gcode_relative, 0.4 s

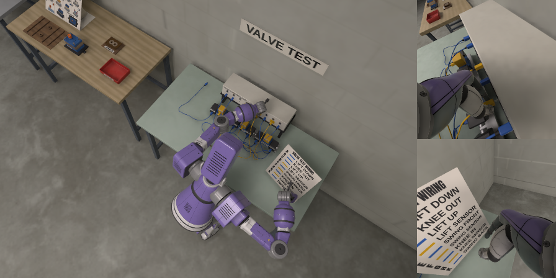R 423 -303 242, 30 55 -78, 38 -82 -43, 14, tips 15 26 124, 15 68 125, 6 43 74, -10 40 66. L 671 224 182, 29 -33 -90, 25 -88 40, 2, tips 16 -35 124, 17 -59 125, 7 -45 63, -10 -43 55. Base. Camera -330 -358 2198, 28 30 -91, 77 -64 2

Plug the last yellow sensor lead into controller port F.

T1 G91 G1 X0.0 Y0.0 Z0.0 A0.0 B0.0 C0.0 S13.9
T2 G91 G1 X3.3 Y0.2 Z0.1 A0.0 B0.0 C0.0 S0.0
T2 M100 (thumb) -0.6 1.0 1.4
T2 M100 (index) 0.2 -1.1 0.6
